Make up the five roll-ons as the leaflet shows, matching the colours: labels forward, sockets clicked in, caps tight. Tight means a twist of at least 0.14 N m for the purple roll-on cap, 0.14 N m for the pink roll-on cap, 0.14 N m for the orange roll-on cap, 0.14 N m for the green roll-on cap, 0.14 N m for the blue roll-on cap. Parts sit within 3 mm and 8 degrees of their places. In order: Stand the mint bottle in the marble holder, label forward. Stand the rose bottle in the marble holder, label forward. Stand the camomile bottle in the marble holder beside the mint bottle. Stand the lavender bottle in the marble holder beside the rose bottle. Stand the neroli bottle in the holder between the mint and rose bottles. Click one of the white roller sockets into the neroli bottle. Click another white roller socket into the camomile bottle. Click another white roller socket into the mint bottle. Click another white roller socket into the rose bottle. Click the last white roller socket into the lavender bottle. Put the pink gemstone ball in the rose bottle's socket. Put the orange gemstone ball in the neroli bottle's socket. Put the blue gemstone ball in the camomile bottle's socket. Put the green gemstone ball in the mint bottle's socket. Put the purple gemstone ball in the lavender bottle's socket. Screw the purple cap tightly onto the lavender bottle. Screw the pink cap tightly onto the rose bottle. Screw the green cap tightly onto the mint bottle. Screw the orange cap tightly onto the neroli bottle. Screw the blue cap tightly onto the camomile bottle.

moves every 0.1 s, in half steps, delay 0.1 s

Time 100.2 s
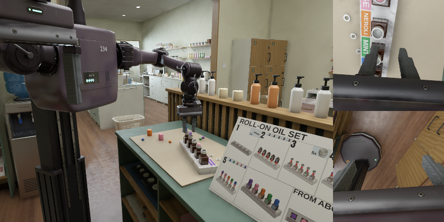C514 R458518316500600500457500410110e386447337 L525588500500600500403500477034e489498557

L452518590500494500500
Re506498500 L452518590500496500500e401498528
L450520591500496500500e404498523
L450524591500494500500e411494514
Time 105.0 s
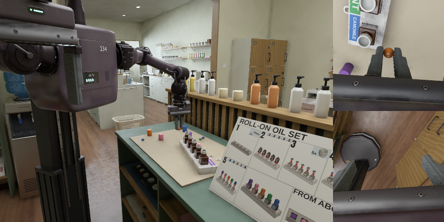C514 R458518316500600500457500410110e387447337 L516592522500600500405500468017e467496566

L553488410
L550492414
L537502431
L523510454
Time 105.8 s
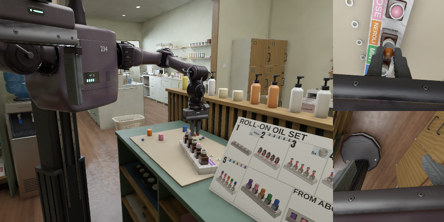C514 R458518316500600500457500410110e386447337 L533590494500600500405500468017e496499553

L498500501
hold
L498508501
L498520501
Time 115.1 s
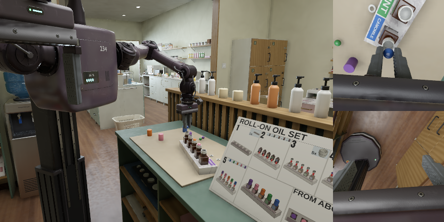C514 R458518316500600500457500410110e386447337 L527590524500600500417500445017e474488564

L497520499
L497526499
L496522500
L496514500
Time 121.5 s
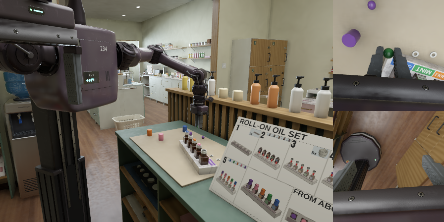C514 R458518316500600500457500410110e386447337 L544594540501600500544500410017e481493561

L460480415
L458490416
L458496416
L460498421
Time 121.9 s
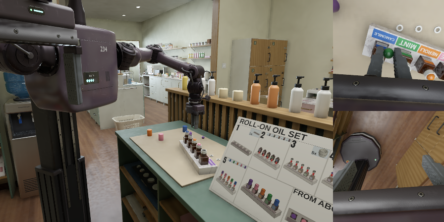C514 R458518316500600500457500410110e386447337 L537591524500600500544500410017e480493562

L469498437
L479498457
L487498479
hold
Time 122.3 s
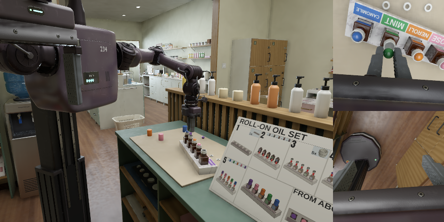C514 R458518316500600500457500410110e386447337 L530590510500600500544500410017e483495560

hold
hold
L497498499
hold
L497506499
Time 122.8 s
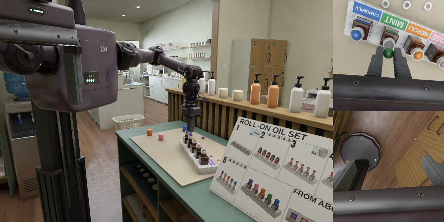C514 R458518316500600500457500410110e386447337 L530590509500600500544500410017e483496560

L498520501
L498526501
L500522500
L498514501
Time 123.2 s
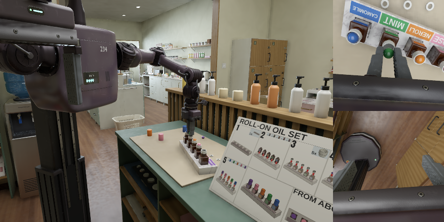C514 R458518316500600500457500410110e386447337 L530595509500600500544500410017e485497560

hold
L497500499
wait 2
L498498501500500500517
hold
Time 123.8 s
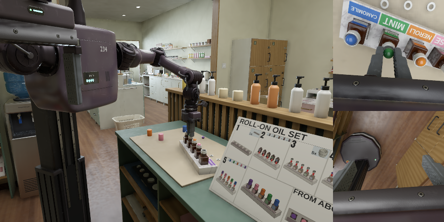C514 R458518316500600500457500410110e386447337 L530596509500600500544500410017e485497560

hold
hold
hold
hold
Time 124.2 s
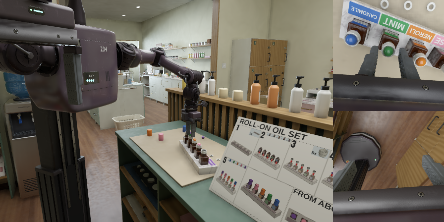C514 R458518316500600500457500410110e386447337 L530596509500600500544500410034e485497560

L500488504500498500500
L502468510500496500500
L512464530500486500500
L528478560500472500500
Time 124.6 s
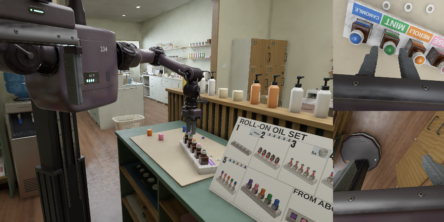C514 R458518316500600500457500410110e386447337 L531592511500600500546500411034e484496560

L537498578500466500500
L539516581500464500500
L539526581500462500500
L539528581500462500500
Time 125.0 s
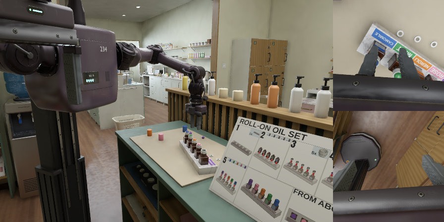C514 R458518316500600500457500410110e386447337 L539593527500600500568500427034e481494561

L539526581499464498500
L538526580501464497500
L535528579502464499500
L535530577500464500500
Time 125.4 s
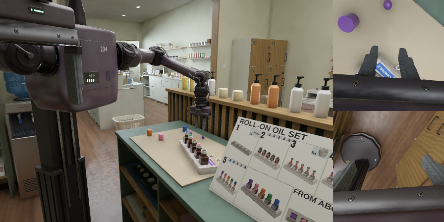C514 R458518316500600500457500410110e386447337 L549599546500600500586500449034e483496560

L529532564502470499500
L518530540502482499500
L508520520502490499500
L500508506
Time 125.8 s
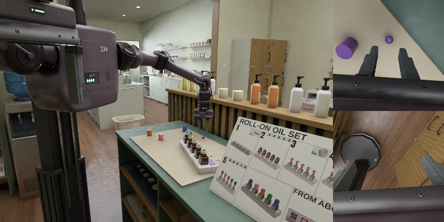C514 R458518316500600500457500410110e386447337 L555607558499600500594501466034e489501557

hold
hold
hold
L497516499
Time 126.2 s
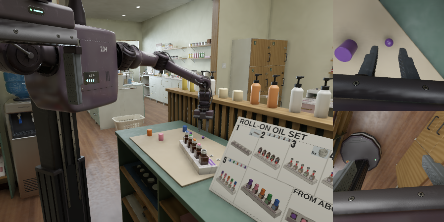C514 R458518316500600500457500410110e386447337 L555607558500600500595500467034e489502557

L497536499
L499542498
L498538501499500498500
L496526500
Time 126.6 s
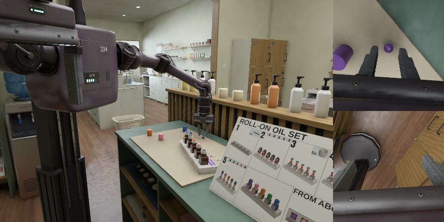C514 R458518316500600500457500410110e386447337 L555615558500600500595500467034e491505555

L496510500
hold
L497498499
L499498498500500500477
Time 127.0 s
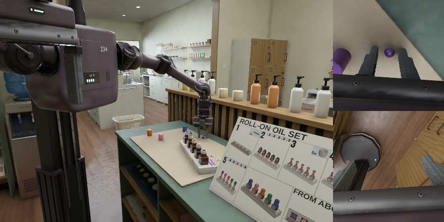C514 R458518316500600500457500410110e386447337 L554618558500600500595500467034e492507555

hold
hold
hold
hold
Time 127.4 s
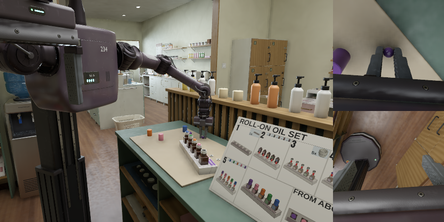C514 R458518316500600500457500410110e386447337 L555618558500600500595500467017e492507554

hold
L496498500500500500493
L497498499500500500504
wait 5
L497468497
L494438491
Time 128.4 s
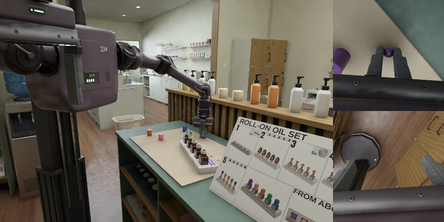C514 R458518316500600500457500410110e386447337 L555617558500600500594500467017e492507554

L492418473
L489412451
L485424429
L484442410
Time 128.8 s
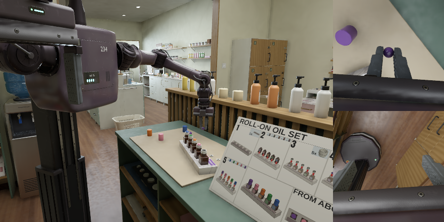C514 R458518316500600500457500410110e386447337 L554602552500600500595500467017e487499558

L482462400
L482476395
L481486391
L479490392
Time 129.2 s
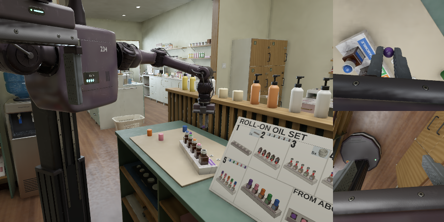C514 R458518316500600500457500410110e386447337 L550592528500600500595500467017e487498559

L478490390
L478490390
L481490391
L482490393e551526456
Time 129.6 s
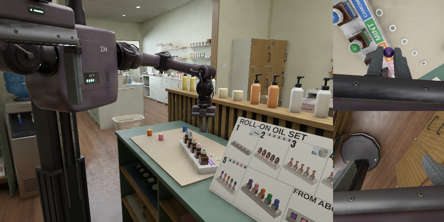C514 R458518316500600500457500410110e386447337 L545590503500600500595500467017e493504554

L481492391e557508449
L481492391e561498442
L480494394e560494435
L480498400e556496430
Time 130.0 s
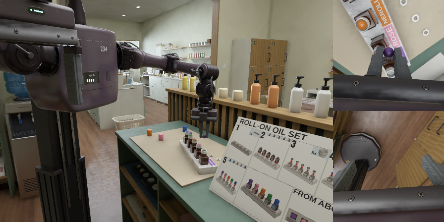C514 R458518316500600500457500410110e386447337 L542589479500600500595500467017e505507543

L484506420e543502440
L489512446e529502454
L494510474e516498474
hold
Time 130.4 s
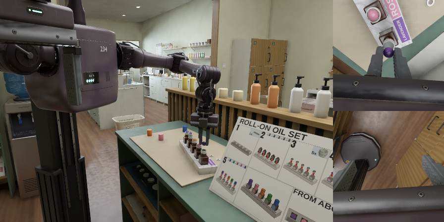C514 R458518316500600500457500410110e386447337 L539590464500600500594500467017e515506531

hold
hold
hold
hold
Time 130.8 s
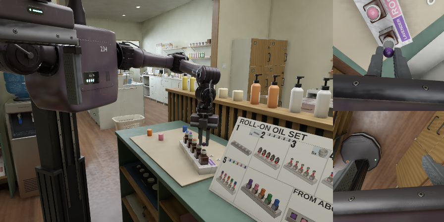C514 R458518316500600500457500410110e386447337 L539591463500600500595500467017e515506530

hold
L499500503
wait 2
L499498503
hold
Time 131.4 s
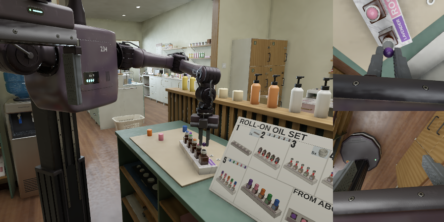C514 R458518316500600500457500410110e386447337 L539591463500600500595500467017e515506530

L498506501
L498520501e505496491
L498526501e507490491
L501520502e505496491
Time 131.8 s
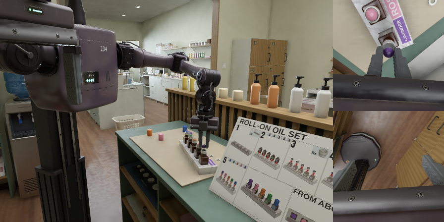C514 R458518316500600500457500410110e386447337 L539593463500600500595500467017e515505530

L499514503e504498494
hold
hold
hold
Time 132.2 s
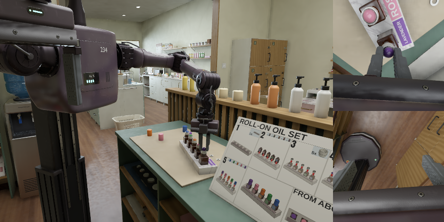C514 R458518316500600500457500410110e386447338 L539596463500600500595500467017e516504529

hold
L498500501500500500517
hold
hold
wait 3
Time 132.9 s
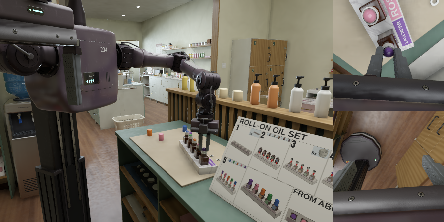C514 R458518316500600500457500410110e386447338 L539596463500600500595500467017e516504529

hold
hold
L498484507
L498460516e497468510
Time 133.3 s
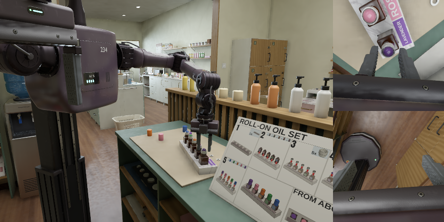C514 R458518316500600500457500410110e386447338 L539596463500600500594500467034e516504529

L495450541500498500511e484462530
L493456574500496500500e463474558
L491472598500496500500
L493488608500496500500
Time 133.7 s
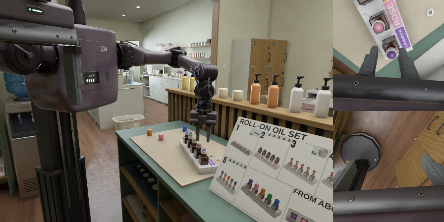C514 R458518315500600500457500410110e386447337 L539587472500600500595500469034e511498538

L493500608500496500500
L492508606500496500500
L492510604
L492510604500496500500
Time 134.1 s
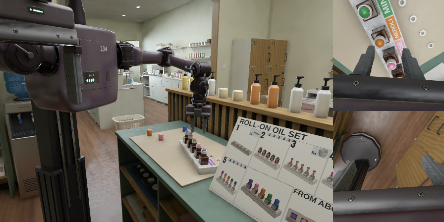C514 R458518316500600500457500410110e386447337 L537587496500600500596500472045e495498553

L492510604
L491508607502496499500
L492508606502494499500
L492510604e451502517
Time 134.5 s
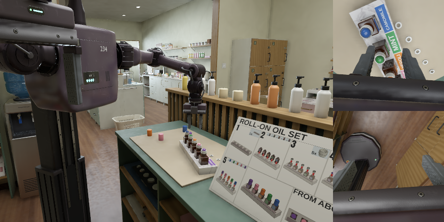C514 R458518316500600500457500410110e386447337 L536589520500600500597500474045e480498562

L492512604500496500500e458504514
L492514604500496500500e464504508
L490524601502496499500e475498508
L492536594502496499500e490498502
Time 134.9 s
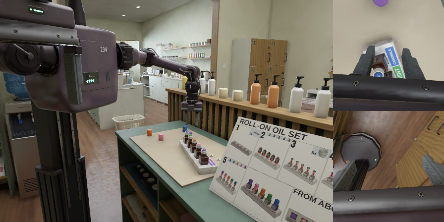C514 R458518316500600500457500410110e386447338 L535592540500600500597500477045e469498566

L493542576500496500500
L497542546
L497532520
hold
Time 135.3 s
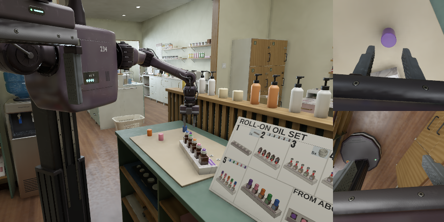C514 R458518316500600500457500410110e387447337 L534601560500600499598500480045e469498566

L495500498
L495498498
hold
hold
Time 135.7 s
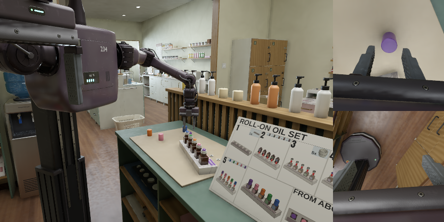C514 R458518316500600500457500410110e386447337 L534603560500600500598500480045e469497566

hold
L499498496
hold
hold
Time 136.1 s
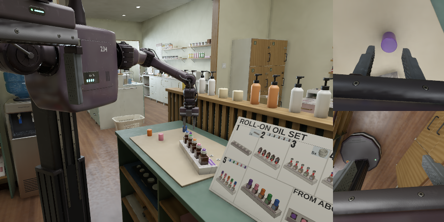C514 R458518316500600500457500410110e387447337 L534603560500600500598500480045e469498566

hold
L498520501
L500542500
L500548500
